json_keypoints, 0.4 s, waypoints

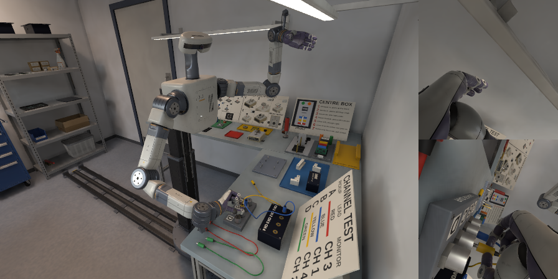R 475 -223 75, 76 56 -33, -58 81 4, 2, tips 18 34 106, 19 57 108, 6 45 63, -10 44 55, -22 42 51. L 508 245 722, 34 -93 -14, -92 -36 16, 96, tips 15 12 123, 21 -106 124, 4 -106 125, -13 -107 122, -28 -104 102. Base. Camera 763 -825 722, -55 72 -43, 81 58 -6
{"right": {"points": [383.9, -290.6, 114.4, 481.3, -231.7, 74.8, 468.6, -214.1, 75.7], "thumb": [17.9, 34.3, 105.7], "index": [19.0, 57.4, 108.0], "middle": [6.0, 44.6, 62.8], "ring": [-10.0, 43.5, 55.4], "little": [-21.9, 41.8, 50.6]}, "left": {"points": [467.1, 356.7, 738.6, 454.5, 224.2, 731.7, 561.1, 265.8, 712.7], "thumb": [15.0, 12.0, 123.1], "index": [21.1, -105.6, 124.2], "middle": [4.0, -106.2, 125.3], "ring": [-12.6, -106.9, 121.5], "little": [-28.2, -104.4, 102.2]}, "base": [0.0, 0.0, 0.000]}

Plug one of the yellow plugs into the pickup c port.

{"right": {"points": [383.9, -291.7, 108.2, 480.7, -232.1, 68.4, 469.0, -215.9, 69.3], "thumb": [21.1, 54.1, 94.2], "index": [22.9, 37.8, 94.6], "middle": [6.0, 44.4, 63.4], "ring": [-10.2, 43.4, 55.5], "little": [-21.5, 41.5, 51.0]}, "left": {"points": [468.2, 355.9, 738.2, 455.6, 223.4, 731.3, 562.2, 265.0, 712.2]}, "base": [-0.1, 0.0, 0.000]}
